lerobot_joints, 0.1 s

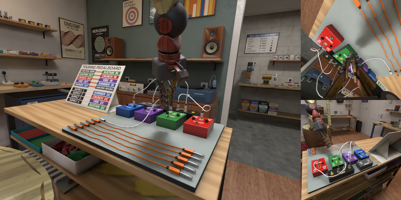R joints 2 5 32 111 82 14 -138, 606 49 135, 48 23 -85, -78 56 -29, 9. Torso joints 252. Camera 120 -207 253, 81 55 -20, 57 -82 4
{"j1.pos": 2.1, "j2.pos": 5.2, "j3.pos": 32.2, "j4.pos": 111.3, "j5.pos": 82.2, "j6.pos": 14.5, "j7.pos": -138.5, "grip.pos": 7, "t1.pos": 252.2}

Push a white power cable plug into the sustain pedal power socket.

{"j1.pos": 2.5, "j2.pos": -2.9, "j3.pos": 50.9, "j4.pos": 99.2, "j5.pos": 104.6, "j6.pos": 19.6, "j7.pos": -149.8, "grip.pos": 4, "t1.pos": 252.1}
